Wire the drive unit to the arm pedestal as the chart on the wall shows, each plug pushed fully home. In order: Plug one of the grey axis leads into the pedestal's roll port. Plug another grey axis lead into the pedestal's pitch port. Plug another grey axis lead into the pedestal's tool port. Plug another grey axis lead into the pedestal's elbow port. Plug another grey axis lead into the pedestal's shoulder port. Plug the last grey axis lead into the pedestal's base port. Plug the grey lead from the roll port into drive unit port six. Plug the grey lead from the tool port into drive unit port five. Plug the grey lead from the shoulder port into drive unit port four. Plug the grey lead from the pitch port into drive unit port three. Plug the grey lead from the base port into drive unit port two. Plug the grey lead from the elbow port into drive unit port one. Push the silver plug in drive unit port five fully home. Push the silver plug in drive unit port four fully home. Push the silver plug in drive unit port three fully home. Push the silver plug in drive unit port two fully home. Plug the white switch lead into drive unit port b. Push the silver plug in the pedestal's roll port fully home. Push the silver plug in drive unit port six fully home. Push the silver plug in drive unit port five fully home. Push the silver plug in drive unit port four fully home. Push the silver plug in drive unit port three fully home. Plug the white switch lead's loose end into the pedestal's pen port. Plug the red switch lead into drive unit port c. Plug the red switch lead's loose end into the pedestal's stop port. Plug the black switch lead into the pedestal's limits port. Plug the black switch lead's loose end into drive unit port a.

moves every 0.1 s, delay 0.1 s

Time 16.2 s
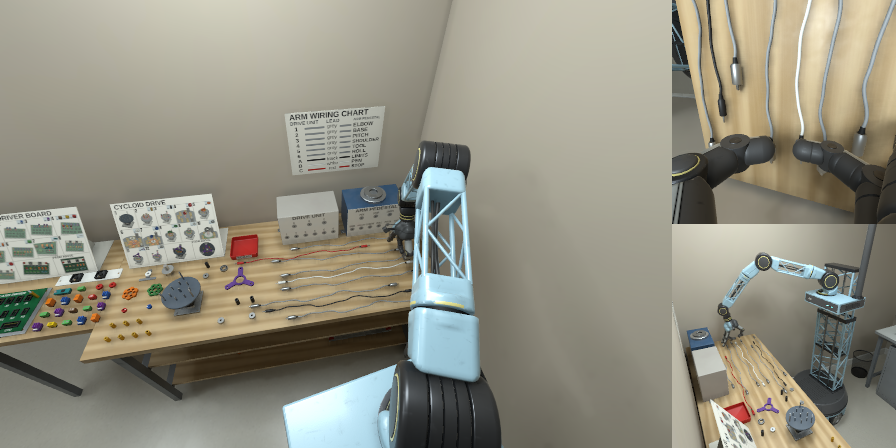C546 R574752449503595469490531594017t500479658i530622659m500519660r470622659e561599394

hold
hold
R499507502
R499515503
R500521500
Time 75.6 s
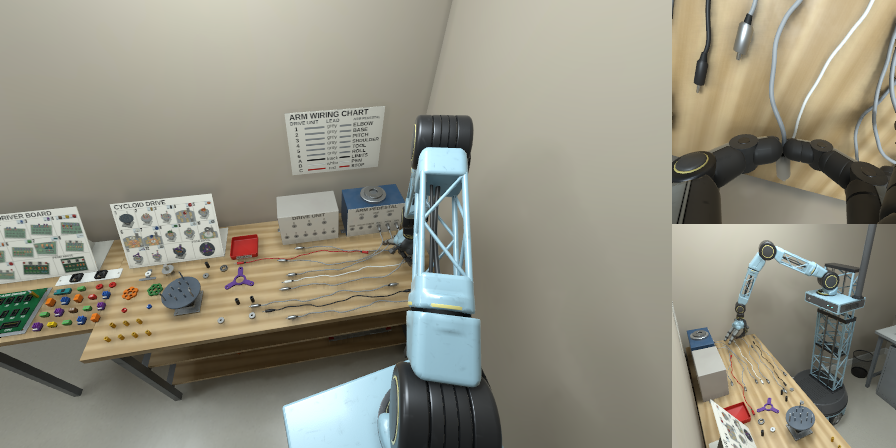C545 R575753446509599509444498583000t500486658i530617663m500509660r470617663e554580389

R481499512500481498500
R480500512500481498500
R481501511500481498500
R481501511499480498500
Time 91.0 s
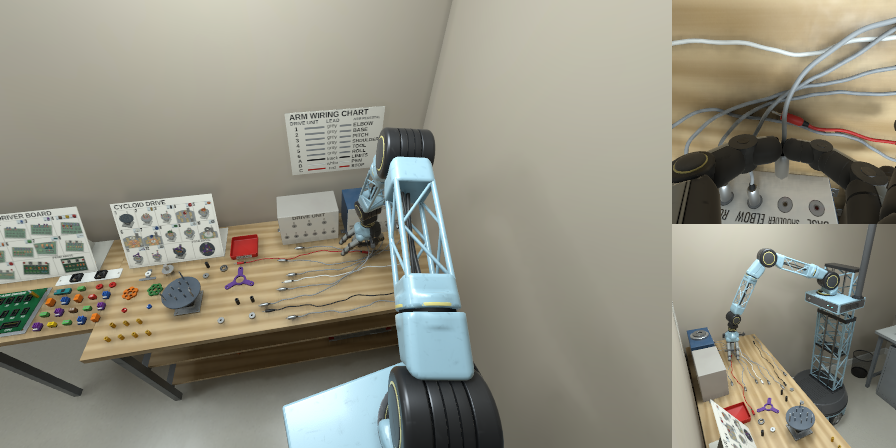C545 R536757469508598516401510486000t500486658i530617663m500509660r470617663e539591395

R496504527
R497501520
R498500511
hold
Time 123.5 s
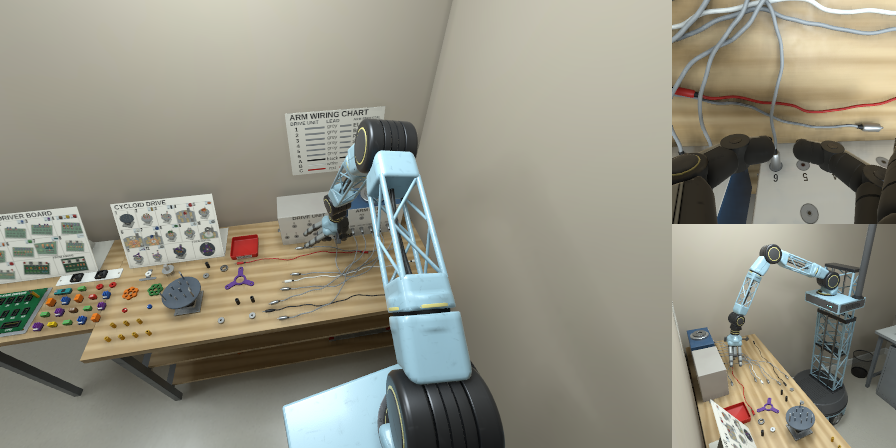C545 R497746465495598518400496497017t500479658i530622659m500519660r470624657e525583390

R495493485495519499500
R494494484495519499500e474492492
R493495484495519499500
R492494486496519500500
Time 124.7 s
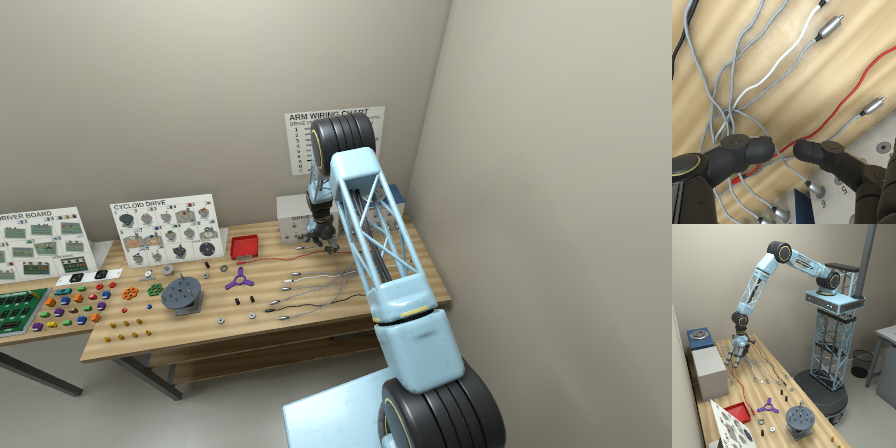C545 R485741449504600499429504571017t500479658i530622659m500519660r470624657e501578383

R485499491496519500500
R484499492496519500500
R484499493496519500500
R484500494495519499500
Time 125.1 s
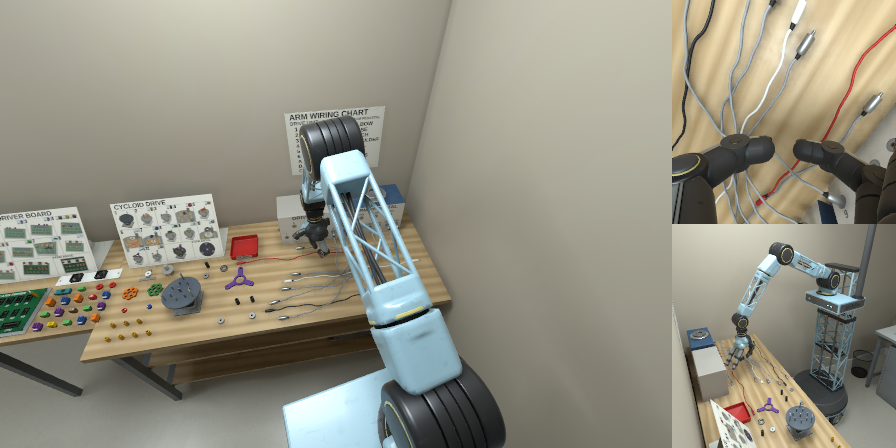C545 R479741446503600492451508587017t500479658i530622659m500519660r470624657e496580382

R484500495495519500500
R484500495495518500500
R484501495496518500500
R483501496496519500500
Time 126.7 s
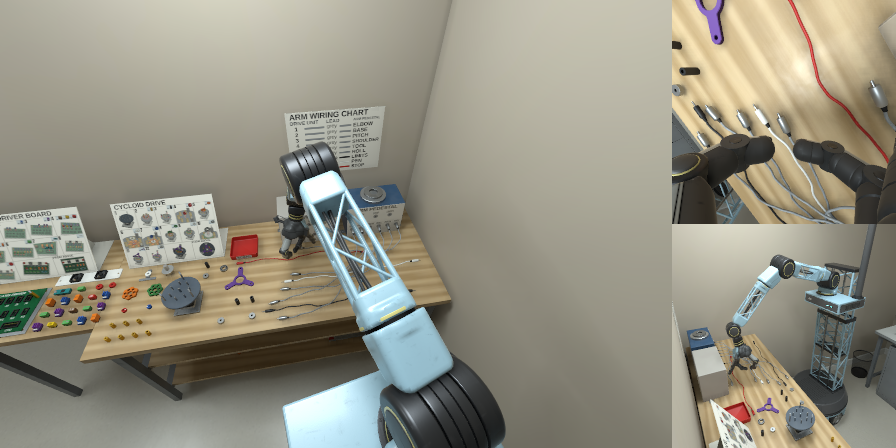C545 R451746445485595474550530581017t500479658i530622659m500519660r470624657e485597384

R484524510499502501500
R489522509
R495515505
hold
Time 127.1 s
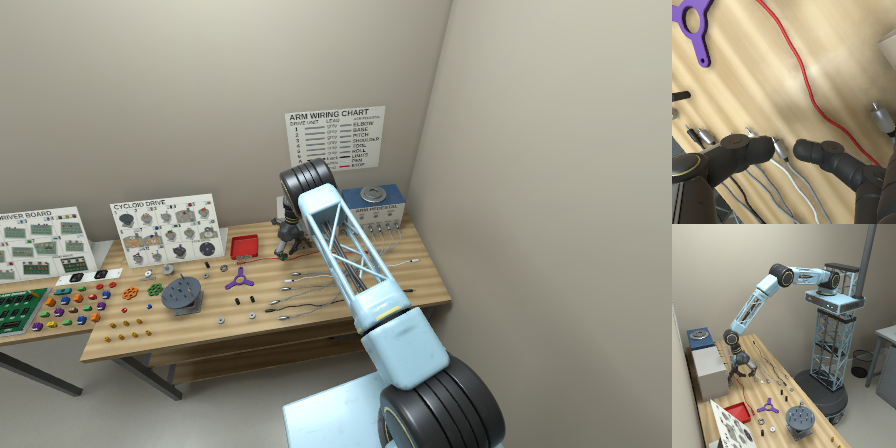C546 R447754448484595473552531580017t500479658i530622659m500519660r470624657e484607385

hold
hold
hold
R501507502
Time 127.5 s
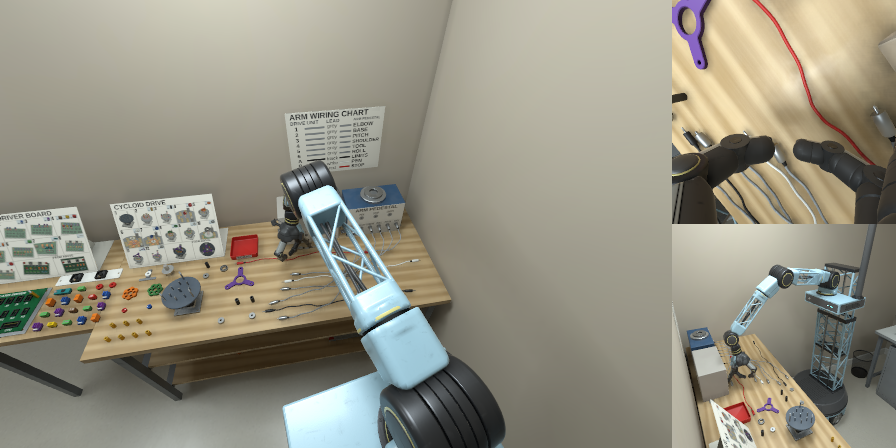C545 R446755448483595474552531580017t500479658i530622659m500519660r470624657e484609386

R502515503501500501500
R504518496
R505514487
R506508479501501501500
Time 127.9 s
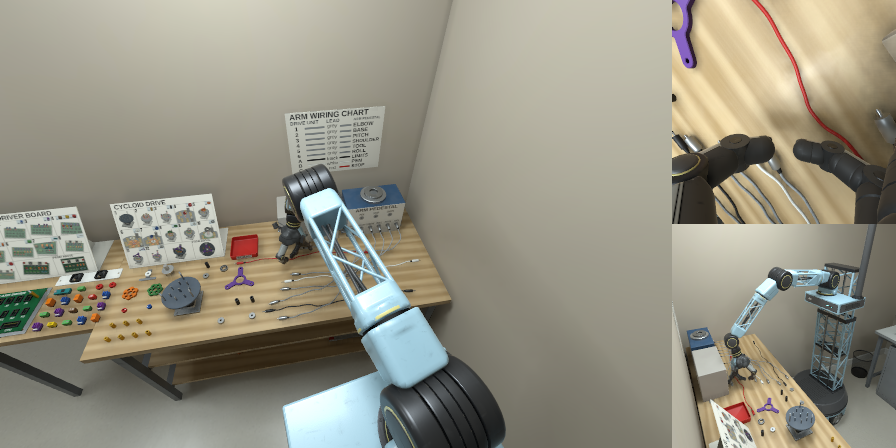C546 R447761447482595474551531580017t500479658i530622659m500519660r470624657e484612386

R507503474501501501500i500502498e499479495
R507500472501501501500i500503497r500500501
R506500472
R506500477500500501500i500504496r500498502
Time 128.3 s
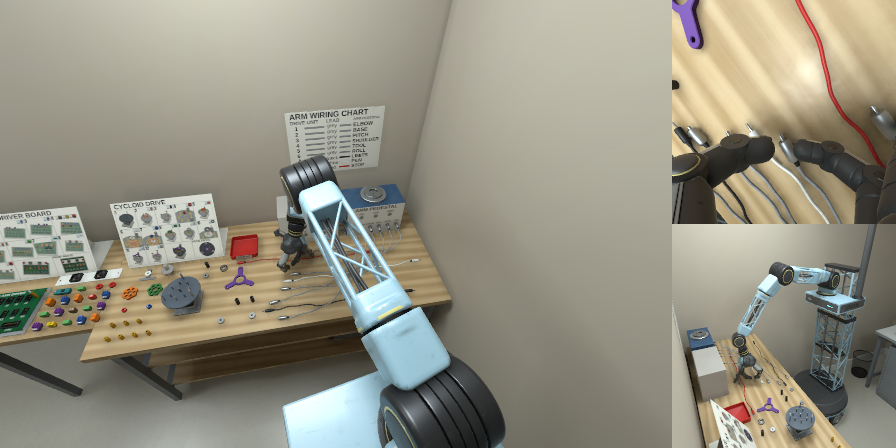C545 R450761438481595476552530580017t500479658i530622659m500519660r470627655e484605385

R505500482500500501500r500497503
R503495492
R500490498r500499501
R500483503r500499500
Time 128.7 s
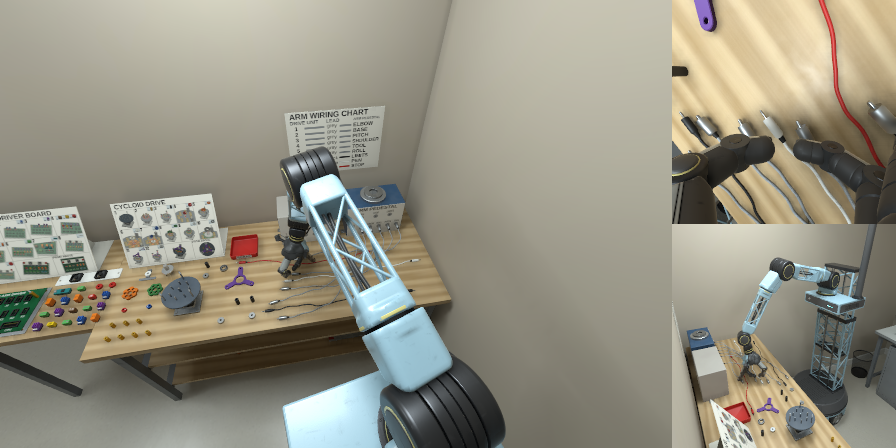C545 R451760432480595477551530580017t500479658i530622659m500519660r470624658e485599384

R500480502r500500499
R500485501r500501498
R500494500r500505496
Rr500505496
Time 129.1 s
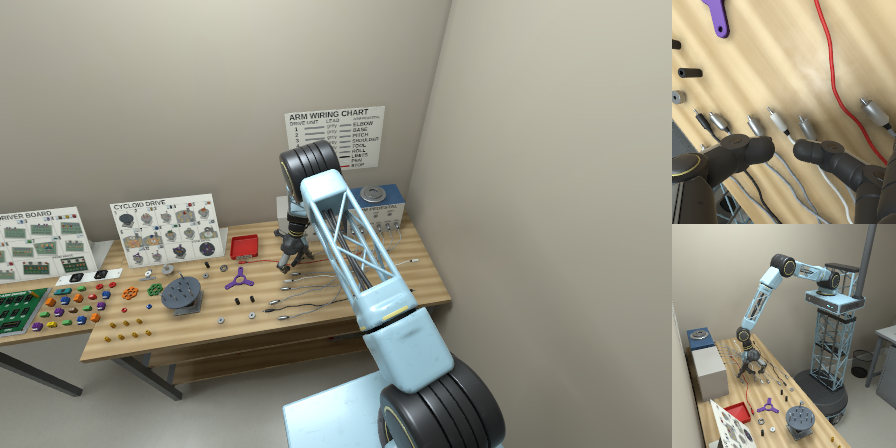C545 R451754432480595476551531580017t500479658i530622659m500519660r470620661e486594383

hold
Rr500503497
R501500501501496501500
R501500503502489501500
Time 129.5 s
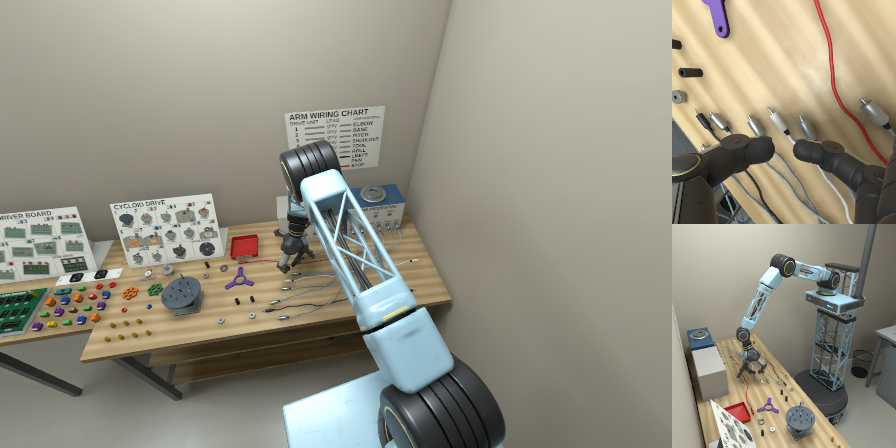C545 R451754432480595476551531580017t500479658i530622659m500519660r470624658e486594383

R502499504503483501500
R502498505504481501500
R503499505504481501500
R503499504504481501500
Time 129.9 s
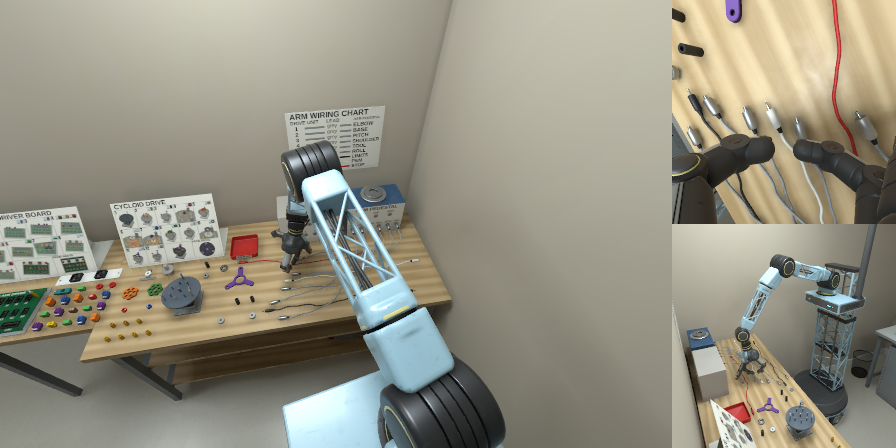C545 R452753435485596477527527592017t500479658i530622659m500519660r470625657e486594383

R502499504504481501500
R502499505505481501500
R503499505505481501500
R503499505504480501500
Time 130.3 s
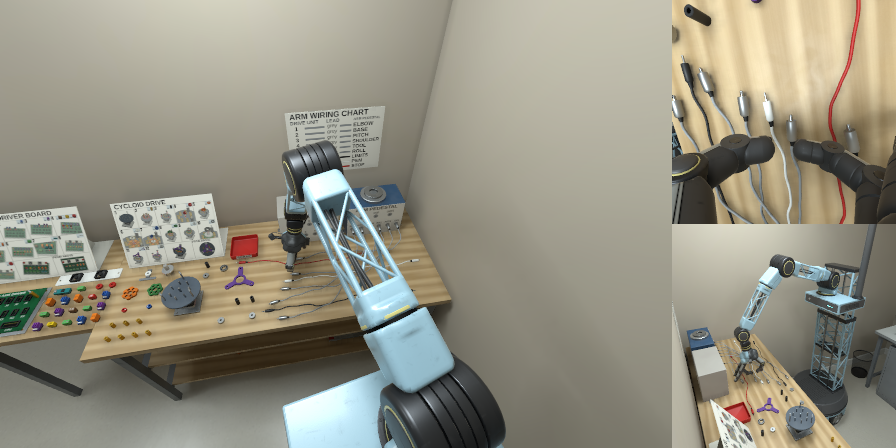C545 R453753436489597479504522597017t500479658i530622659m500519660r470625657e487594384

R502499505504480501500
R502500504504481500500
R502500504504481500500
R502500504504481501500
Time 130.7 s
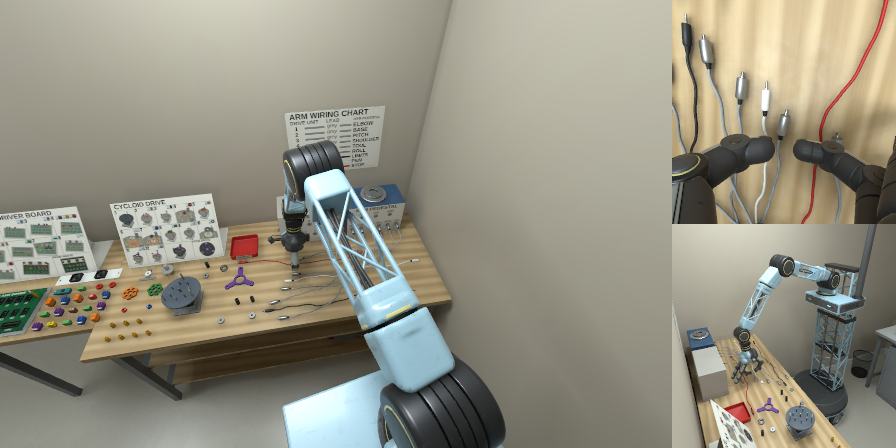C545 R454753438493598481477517596017t500479658i530622659m500519660r470625657e487594384

R503500505504481501500
R503500504504481501500
R502499504504481501500
R503499504505481501500
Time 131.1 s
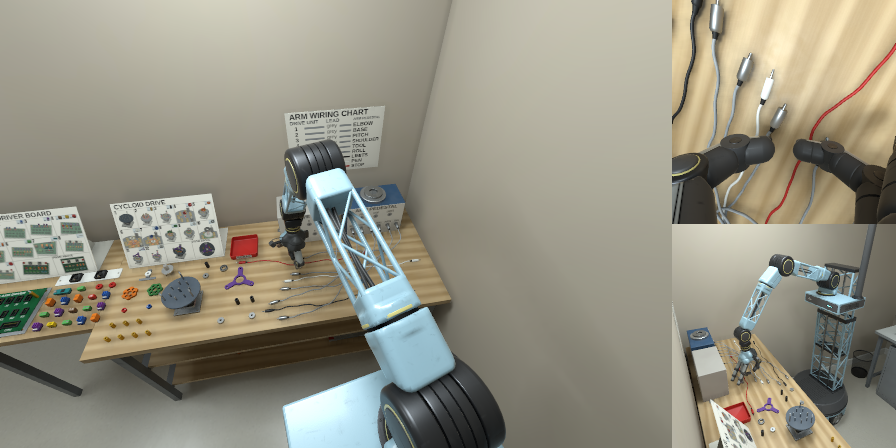C545 R455753440496599485451511586017t500479658i530622659m500519660r470625657e488593384

R503500505505481501500
R503500505504481501500
R503500504504481501500
R504500505504481501500e501496499
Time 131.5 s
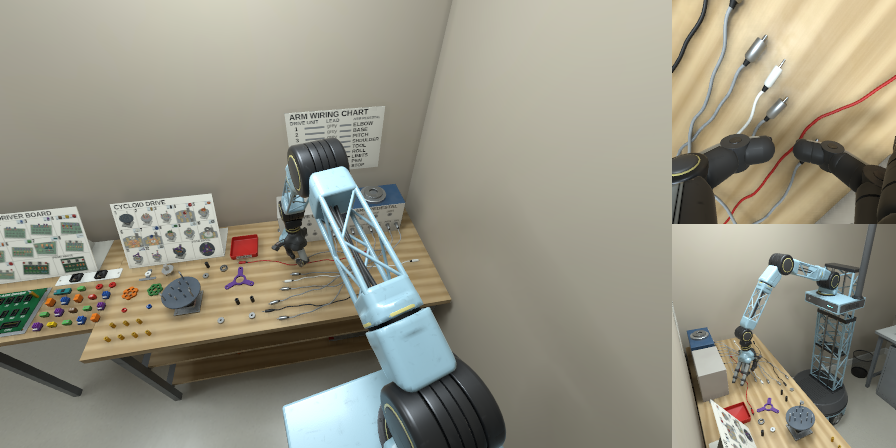C545 R456753442498600491429505570017t500479658i530622659m500519660r470625657e490592384

R503500504504481501500e501497500
R502500504504481501500e504497501
R503500504504481501500e507497502
R503499505505481501500e507497502
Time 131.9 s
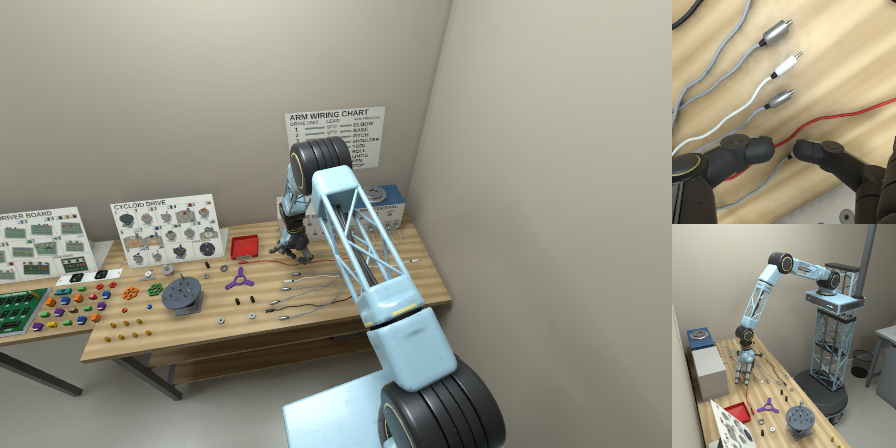C545 R457753444498600496413501549017t500479658i530622659m500519660r470625657e491591385

R503499505505481501500
R503499505504481501500
R503500505504481501500
R503500505504481501500
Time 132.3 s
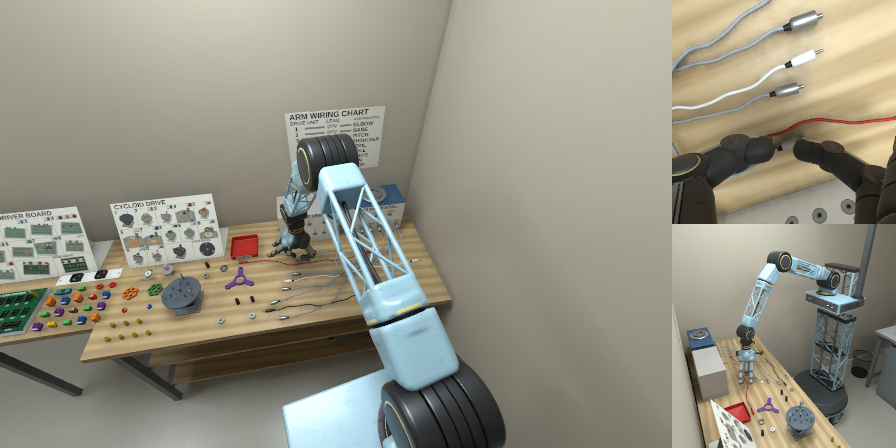C545 R458753446497600501403497523017t500479658i530622659m500519660r470625657e495590386

R503500504504481501500
R503500504504481501500
R504500504504481501500
R503500505504481501500
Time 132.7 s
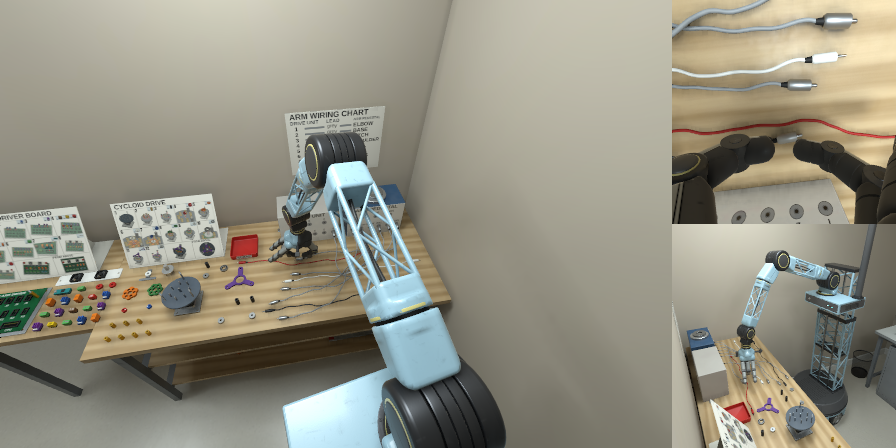C545 R460753448495600506400495492017t500479658i530622659m500519660r470625657e500589387

R503500505502481501500
R503501505501481501500
R504501505500481500500
R503500505500481500500
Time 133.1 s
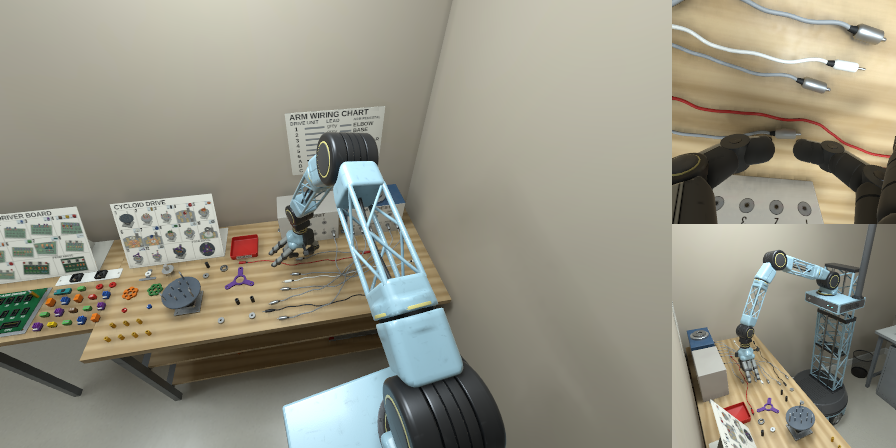C545 R461753450493600506405495468017t500479658i530622659m500519660r470625657e505590389

R502500505500481500500
R504501506500481501500
R503502505500480501500
R503502505500480500500
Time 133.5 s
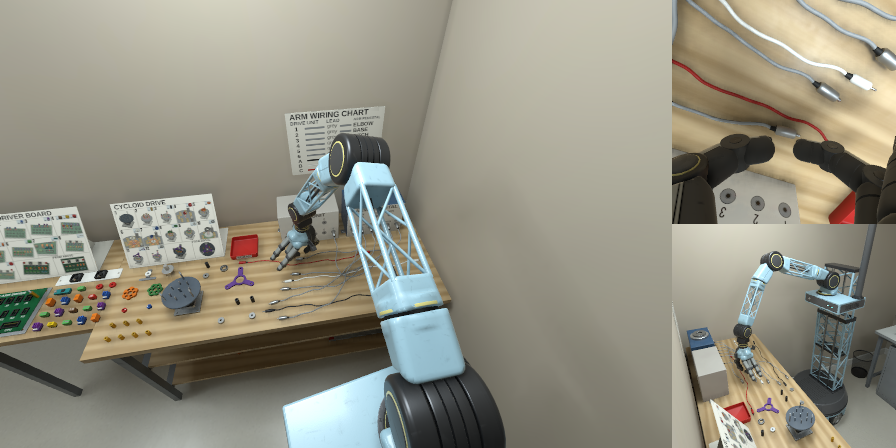C545 R462754452491600504418495444017t500479658i530622659m500519660r470625657e513593392

R502501505500480500500
R502502505500481500500
R503502505500481501500
R503502505500481501500
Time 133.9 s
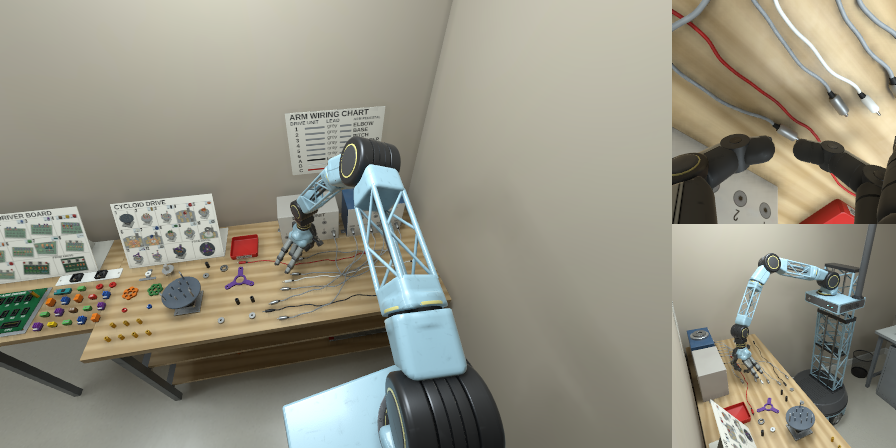C545 R463754454490600501439495421017t500479658i530622659m500519660r470625657e521598395

R503503504500481500500
R502504504500481500500
R501504504500480500500
R502504504500480500500
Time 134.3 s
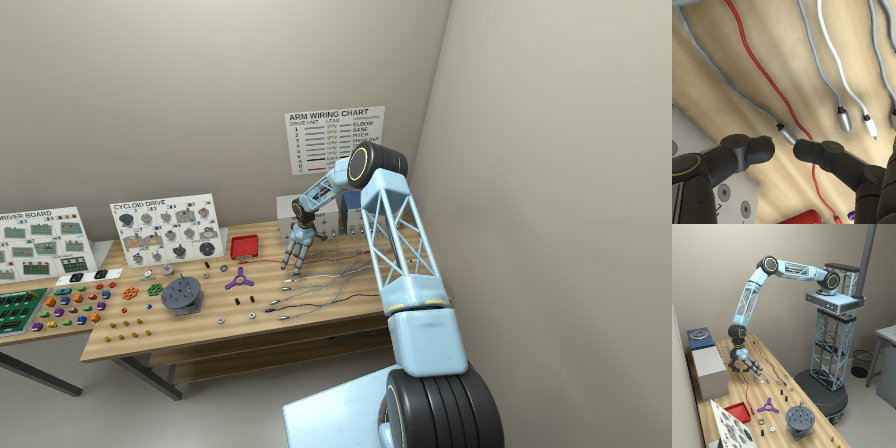C545 R464756456490600498460495408017t500479658i530622659m500519660r470625657e525602397

R502504503500480500500
R501505503500481500500
R501505503500481501500
R501505502500481500500
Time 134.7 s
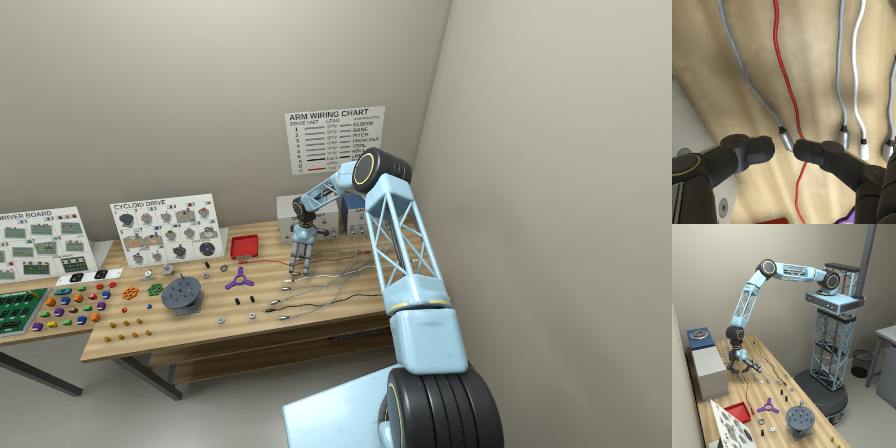C545 R464758457491600496488494401017t500479658i530622659m500519660r470625657e528608398

R501505502500481500500
R500506501500481500500
R501505502500480501500
R501505502500480500500
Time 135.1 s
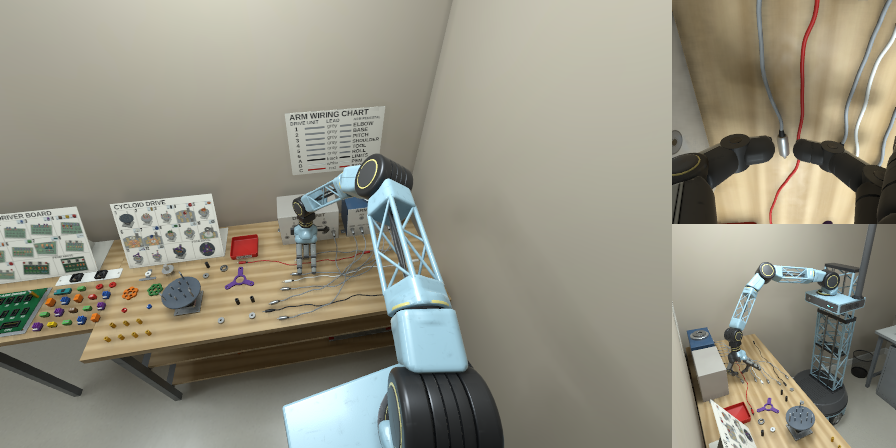C545 R465760458493599493519494402017t500479658i530622659m500519660r470625657e531614399

R501507502501484500500
R500511503501491500500
R502511503500496500500
hold
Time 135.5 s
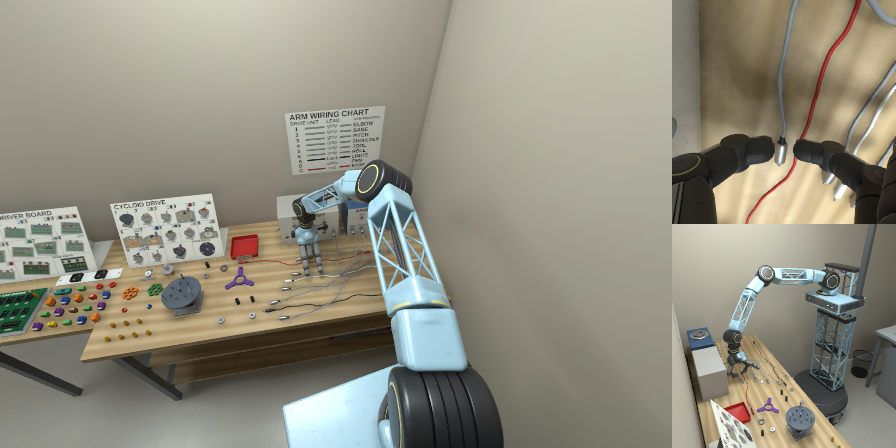C545 R465764459494599492535494406017t500479658i530622659m500519660r470625657e531620400

R500501501
hold
hold
R497507497500505500500
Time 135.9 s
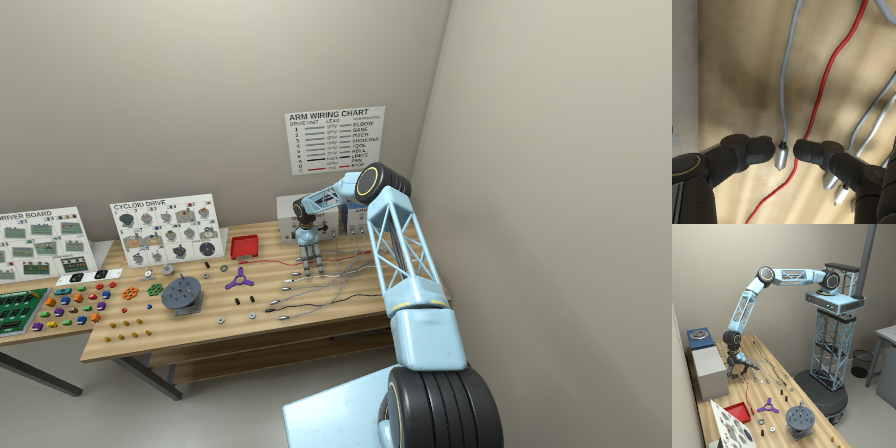C545 R465764459494599492535494406017t500479658i530622659m500519660r470625657e531620400

R494514495500509500500
R493517495500507500500
R494514497
hold
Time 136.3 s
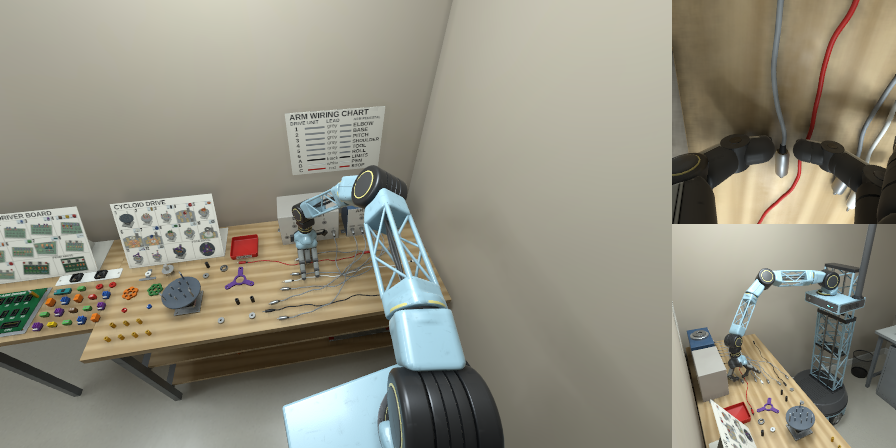C545 R463769458493599492527494404017t500479658i530622659m500519660r470625657e529622400

R498502499
hold
R500501500m500500501
hold
Rt500503500i500503498m500497500
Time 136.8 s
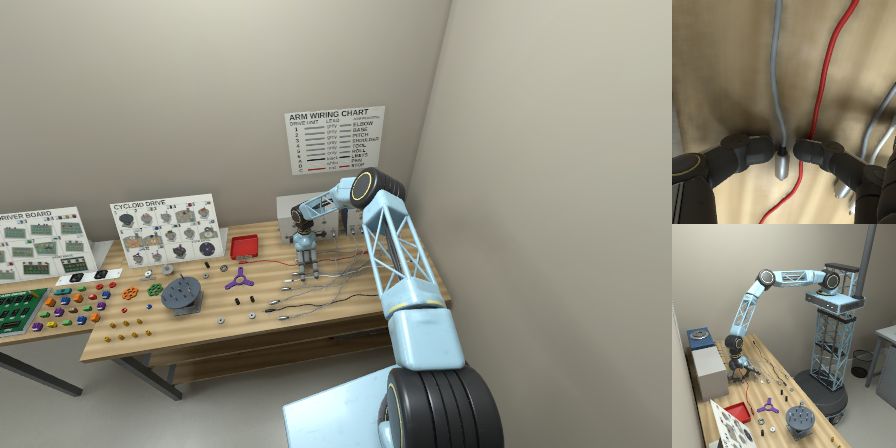C545 R462771457493599492527494404017t500479658i530622659m500519660r470625657e527624400

Rt500505500m500495500
Rm500495500
Rt500504500m500495500
Rt500503500m500495500
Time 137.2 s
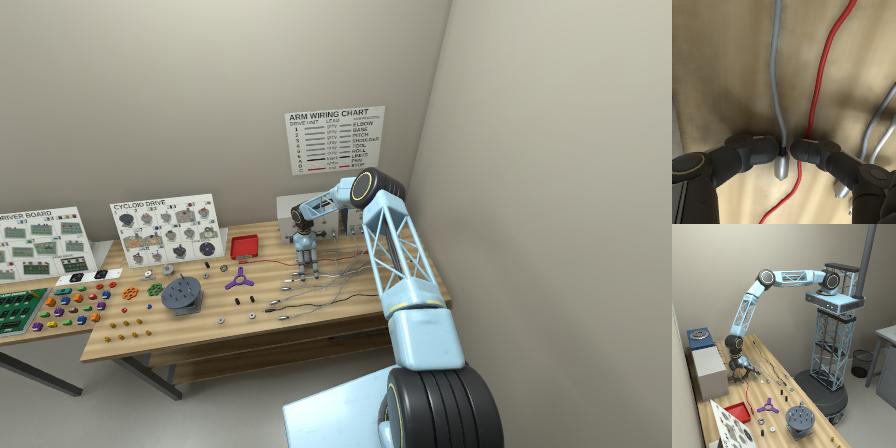C545 R463771457493599492527494404009t500483658i530624657m500515660r470625657e527624400

Rt500503500m500495500
Rt500504500m500495500
Rt500504500m500495500
Rt500501500m500495500
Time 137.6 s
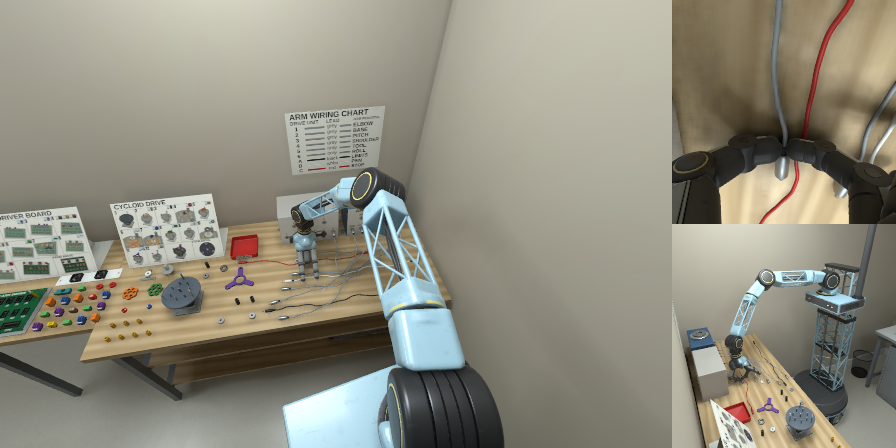C545 R463770457493599492527494404003t500486658i530625657m500512660r470625657e527624400

Rt500502498i500499501m500494497r500499501
Rt500503498i500496503r500496503
Ri500495504m500494497r500495505
Ri500495504r500495504
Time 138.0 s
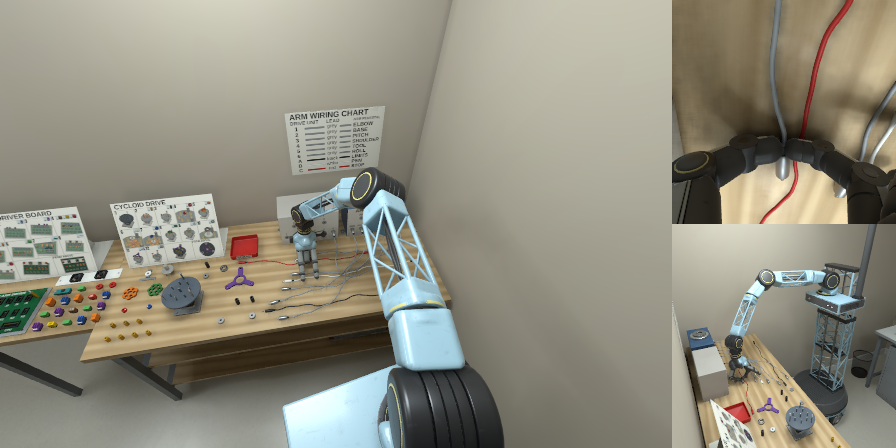C545 R463770457493599492527494404001t500486658i530622659m500511660r470622659e527624400

Ri500497503r500496503
hold
Ri500498502r500499501
R500499500
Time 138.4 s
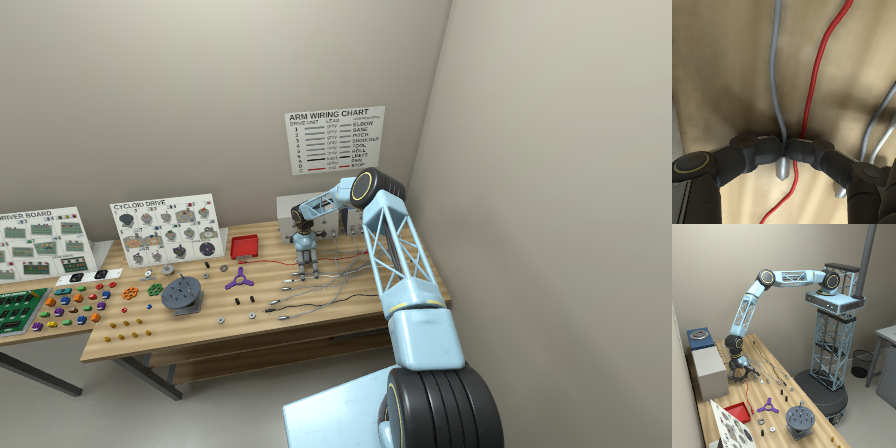C545 R463770457493599492527494404001t500486658i530618662m500511660r470618662e527624400

R500497501
R500494501
R500491500
R500487499
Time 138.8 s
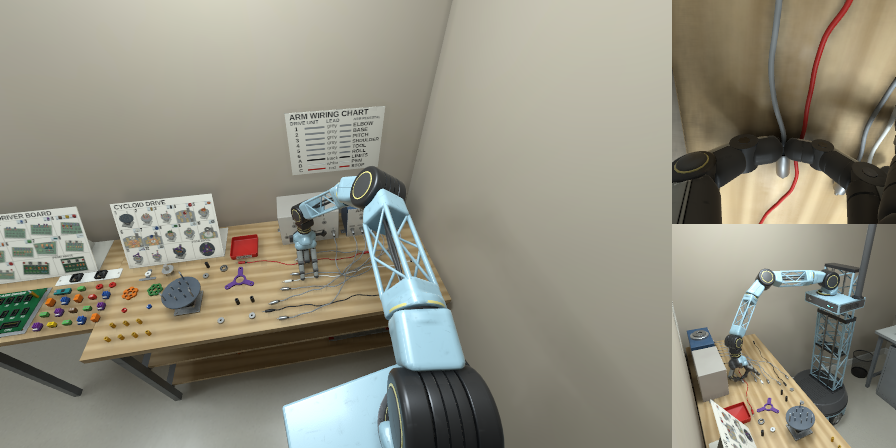C546 R463769457493599492527494404000t500486658i530618663m500510660r470618663e528623400

R500484500
R500486500
hold
hold
